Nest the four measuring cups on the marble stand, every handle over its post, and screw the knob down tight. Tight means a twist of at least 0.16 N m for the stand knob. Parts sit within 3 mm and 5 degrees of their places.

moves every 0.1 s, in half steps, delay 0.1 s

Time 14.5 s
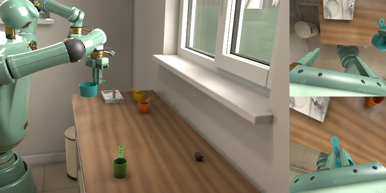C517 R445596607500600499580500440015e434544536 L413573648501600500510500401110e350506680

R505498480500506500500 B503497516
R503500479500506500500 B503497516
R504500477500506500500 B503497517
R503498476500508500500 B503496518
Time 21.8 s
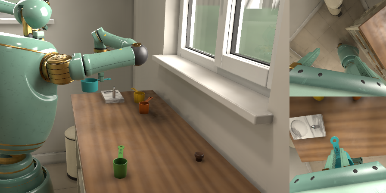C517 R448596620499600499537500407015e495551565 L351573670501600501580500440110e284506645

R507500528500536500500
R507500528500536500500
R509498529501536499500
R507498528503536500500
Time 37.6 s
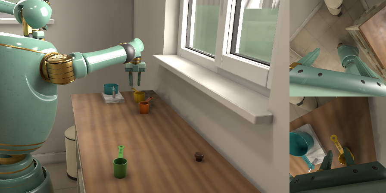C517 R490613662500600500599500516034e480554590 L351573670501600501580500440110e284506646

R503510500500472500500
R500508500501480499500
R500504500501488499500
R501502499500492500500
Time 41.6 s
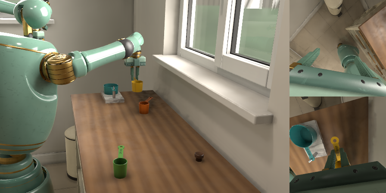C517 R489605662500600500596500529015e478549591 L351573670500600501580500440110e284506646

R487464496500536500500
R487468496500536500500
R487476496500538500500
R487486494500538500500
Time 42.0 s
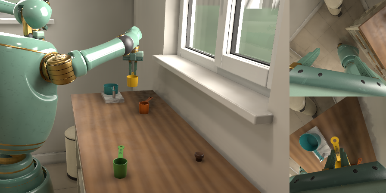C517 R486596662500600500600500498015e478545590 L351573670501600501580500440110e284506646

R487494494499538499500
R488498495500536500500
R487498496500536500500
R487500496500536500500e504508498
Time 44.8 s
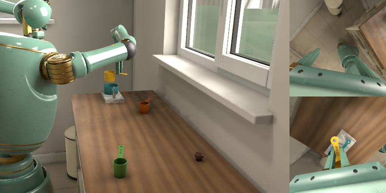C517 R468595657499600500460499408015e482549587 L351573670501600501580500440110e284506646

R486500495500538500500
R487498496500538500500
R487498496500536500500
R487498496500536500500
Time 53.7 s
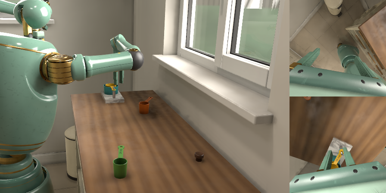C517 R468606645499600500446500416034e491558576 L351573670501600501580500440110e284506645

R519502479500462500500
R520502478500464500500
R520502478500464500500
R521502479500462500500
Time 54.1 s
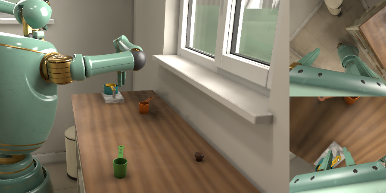C517 R473607640499600500472500404034e493557571 L351573670501600501580500440110e284506645

R521504479499462499500
R521504479501462499500
R521504479500462500500
R521504479500464500500
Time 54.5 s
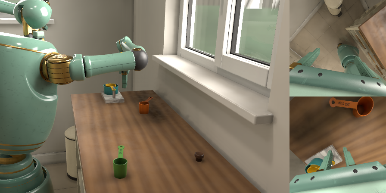C517 R477608636500600500501500400034e495556565 L351573670501600501580500440110e284506645

R522504482500464500500
R522504482500462500500
R523504480500462500500
R522504482500462500500
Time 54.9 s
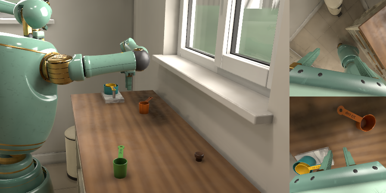C517 R482609631499600500529500404034e497555560 L351573670501600501580500440110e284506645

R522506482500462500500
R522506482500462500500
R523506480501464499500
R523506483501464499500
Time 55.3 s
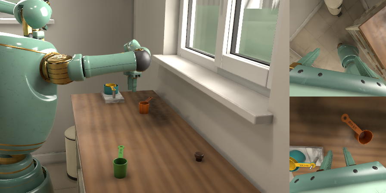C517 R487610627499600500556500417034e498555556 L351573670501600501580500440110e284506645

R523506483500462500500
R525504484500462500500
R526506486500462500500
R525506487500462500500
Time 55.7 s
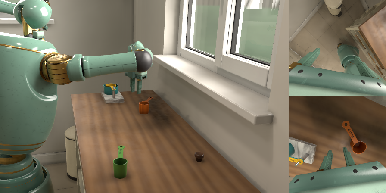C517 R493612624500600500577500436034e499555551 L351573670501600501580500440110e284506645

R523506486500464500500
R525508487499468499500
R526508489500472500500
R526508491500482500500
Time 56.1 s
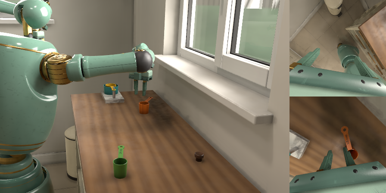C517 R499614621500600499591500459034e499555549 L351573670501600501580500440110e284506645

R528508493
R527506494
R524506497
R518506500
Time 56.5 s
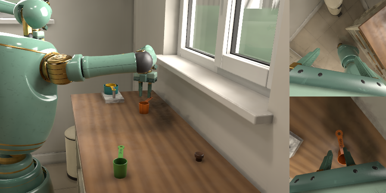C517 R505616619500600499594500467034e499555548 L351573670501600501580500440110e284506645

R514504502
R510502501
hold
R501498501
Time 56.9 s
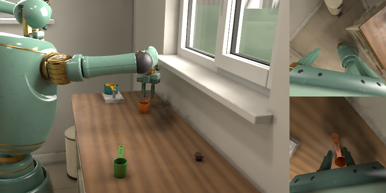C517 R508617620500600499594500467034e499556548 L351573670501600501580500440110e284506645

hold
hold
hold
R499500499501500499494
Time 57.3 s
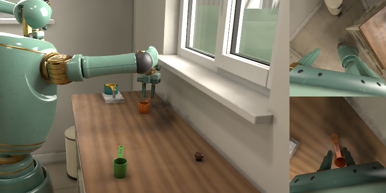C517 R508617620500600499594500467034e499556549 L351573670501600501580500440110e284506645

R500504500
R499508501
R500512503
R500514503
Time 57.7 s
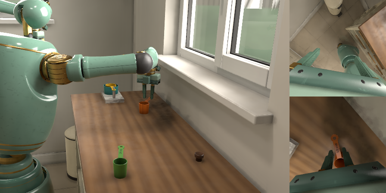C517 R508618620500600500594500467028e499556549 L351573670501600501580500440110e284506645

R500514503
R499510504500500500497
R500504503
hold
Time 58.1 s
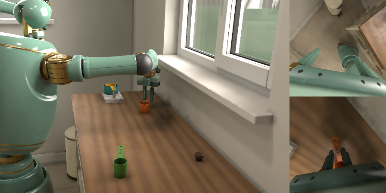C517 R508621621500600500594500467025e499558550 L352573670501600501580500440110e284506645

hold
R499500499500500500494
hold
R500498500500500500494
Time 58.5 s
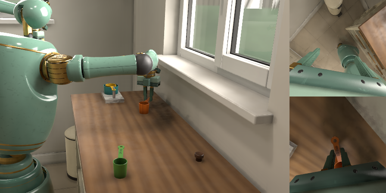C517 R508621621500600500594500466019e499558550 L351573670501600501580500440110e284506645

hold
R499498499500500500494
hold
hold
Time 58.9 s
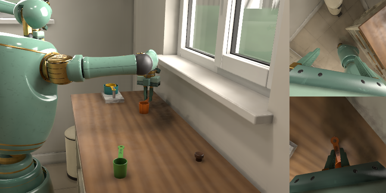C517 R508621621500600499594500467016e499558550 L352573670501600501580500440110e284506645

hold
R500496500
R499492501
R496488502
R495484503
R490484505500504500500
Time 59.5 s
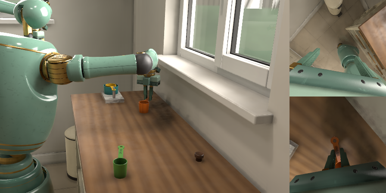C517 R508620621500600499594500466015e499557550 L352573670501600501580500440110e284506645

R485484508500506500500
R481484512500510500500
R475484516500514500500
R474482517500516500500
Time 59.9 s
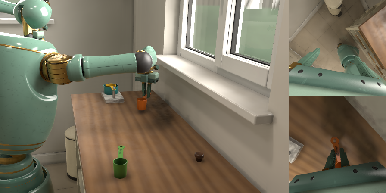C517 R505616623500600500593500462015e499556552 L352573670501600501580500440110e284506645

R474480517500516500500
R474478517500518500500
R475478516500522500500
R474476514500524500500
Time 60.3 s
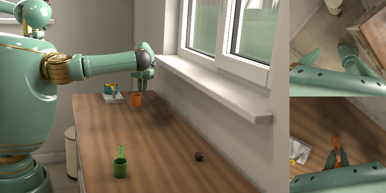C517 R500612627500600500587499450015e498554555 L352573670500600501580500440110e284506645

R473474516500526500500
R474470517500530500500
R473468519501532501500
R474470517500532500500
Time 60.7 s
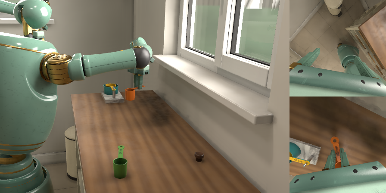C517 R494607631500600500575499434015e497552559 L351573670500600501580500440110e284506645

R474472517500534500500
R473472519500536500500
R474474517500536500500
R475476516500536500500
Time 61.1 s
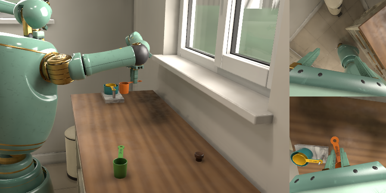C517 R488601635500600500555500417015e495550563 L351573670500600501580500440110e284506645

R475480516500536500500
R475486516500534500500
R477490514500534500500
R477494514500534500500
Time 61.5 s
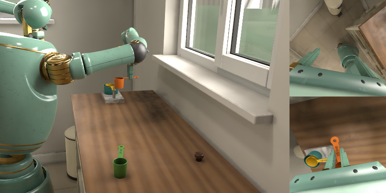C517 R484597638500600500534500406015e493548568 L351573670500600501580500440110e284506645

R477496514501534501500
R477498514501534501500
R478498513500534500500
R478498513500536500500
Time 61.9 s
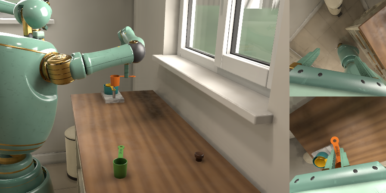C517 R478596642500600500505500400015e492549572 L351573670500600501580500440110e284506645

R477498514500536500500
R477498514500536500500
R477498514500538500500
R478498513500536500500
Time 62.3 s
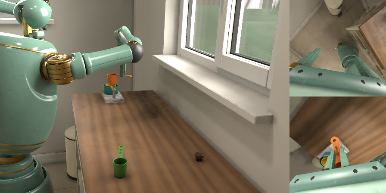C517 R473595646500600500477500403015e490550576 L351573670501600501580500440110e284506645

R478498513500536500500
R481498512500536500500
R481498512500536500500
R481498512501536501500
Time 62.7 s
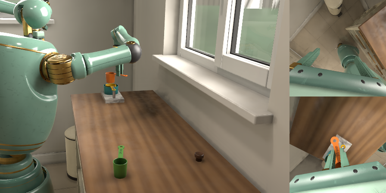C517 R468595649500600500451500413015e488551580 L351573670501600501580500440110e284506645

R481498512501534501500
R482498511500532500500
R482498511500532500500
R484498509500530500500
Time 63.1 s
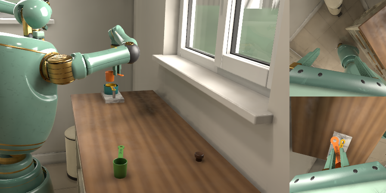C517 R465595652500600500430500429015e485552583 L352573670500600501580500440110e284506645

R486500506500528500500
R489500506500526500500
R489498506500526500500
R490500505500526500500
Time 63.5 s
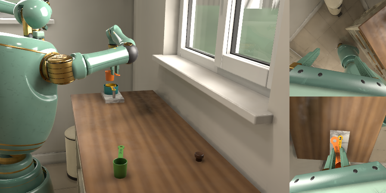C517 R462595654500600500416500446015e484553586 L351573670501600501580500440110e284506645

R490502505500524500500
R490506505500522500500
R492510503500520500500
R495512503500516500500
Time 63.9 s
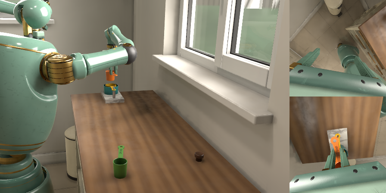C517 R460596655500600500407500463015e482555588 L351573670501600501580500440110e284506645

R496512502501512501500
R499512499
R500512497
R500512500
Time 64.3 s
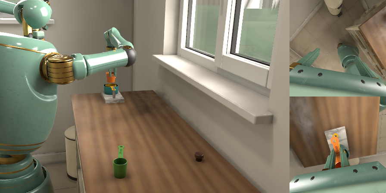C517 R459599656499600500404499472015e482557588 L351573670501600501580500440110e284506645

R500514500
R500512500
R499506499
R499502499
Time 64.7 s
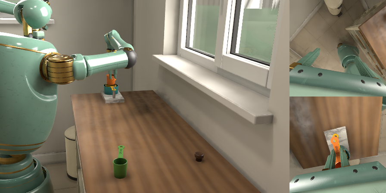C517 R459602656499600500404499471015e483559588 L351573670501600501580500440110e284506645

hold
hold
hold
R500502500
R500506500
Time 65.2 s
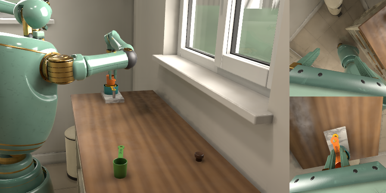C517 R459602656499600500404499471015e483560588 L351573670501600501580500440110e284506645

R499510499
R500510497
R500512497
R500514500
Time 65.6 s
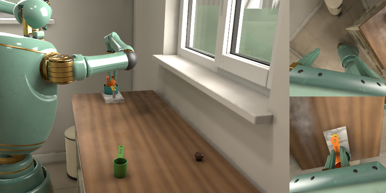C517 R459604656499600500404499471015e483561588 L351573670501600501580500440110e284506646

R500514500
R499512499
R499512499
R499510499
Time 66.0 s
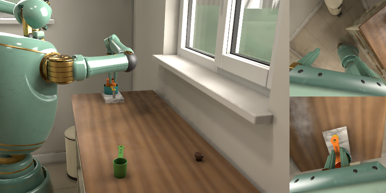C517 R459608656499600500404499471015e483563588 L351573670501600501580500440110e284506645

R499510499
R500506500
R500502500
R499500499
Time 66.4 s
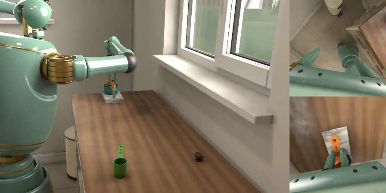C517 R459610656499600500404499471015e483565588 L351573670501600501580500440110e284506645

hold
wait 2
R501500499
hold
R500502500
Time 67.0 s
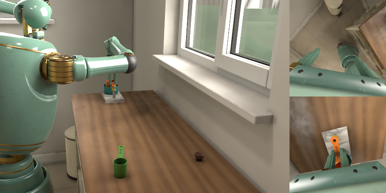C517 R459610656499600500404499471015e483565588 L351573670501600501580500440110e284506645

hold
R499502499
hold
R501502499
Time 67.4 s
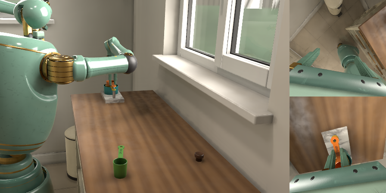C517 R459611656499600500404499471015e483565588 L351573670501600501580500440110e284506645

R500502500
R500504500
R499504499
R499504499
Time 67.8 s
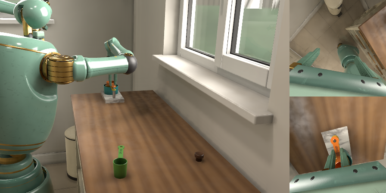C517 R459612656499600500404499471015e483566588 L351573670501600501580500440110e284506645

R500504500
R500504500
R500504497
R500504497
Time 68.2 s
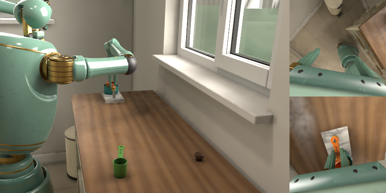C517 R459613656499600500404499471015e483566588 L351573670501600501580500440110e284506645

R500504500
R500504500
R499504499
hold
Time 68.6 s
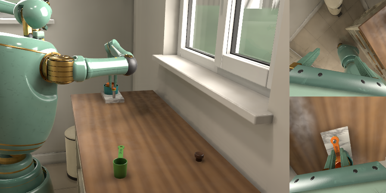C517 R459614656499600500404499471015e483567587 L351573670501600501580500440110e284506645

hold
R500500500
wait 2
R500500497499500499514
R500500497499500499503
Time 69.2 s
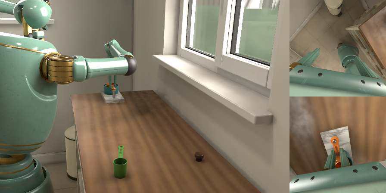C517 R459615656499600500404499471017e483567587 L351573670501600501580500440110e284506645

R500500500500500500494
hold
R499498499501500499511
hold
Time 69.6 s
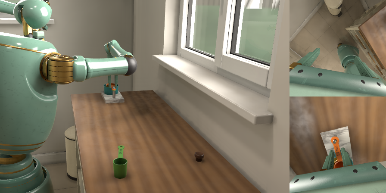C517 R459615656500600500404500471034e483567588 L351573670501600501580500440110e284506646

R501498499500500500500
R500494500
R500488500
R499480499
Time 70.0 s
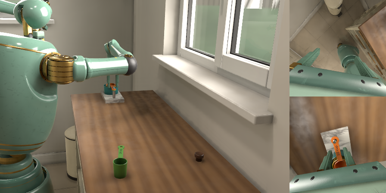C517 R459614656500600500404500471035e483567588 L352573670501600501580500440110e284506645

R499476499
R500478500
R500480500
hold
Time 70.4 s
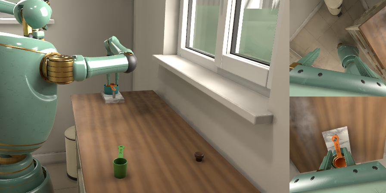C517 R459609656500600500404500471035e483564588 L351573670501600501580500440110e284506645

hold
hold
R501490499
R501482496
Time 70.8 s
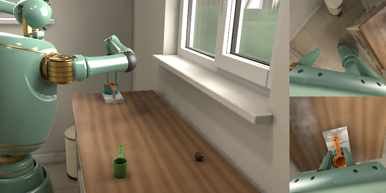C517 R459608656500600500404500471035e483563588 L351573670501600501580500440110e284506645

R505480491
R508480488
R509482490
R508488488
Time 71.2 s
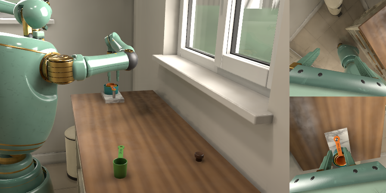C517 R460605654500600500404500471035e484561587 L351573670501600501580500440110e284506645

R504494493
hold
R500498500
hold
B500500499
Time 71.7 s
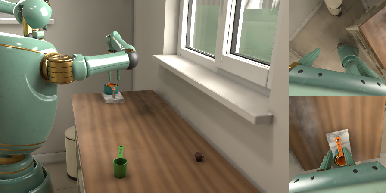C517 R461603653500600500404500471035e485560585 L351573670501600501580500440110e284506646

B500500489
B500500472
B500500456
B500500447
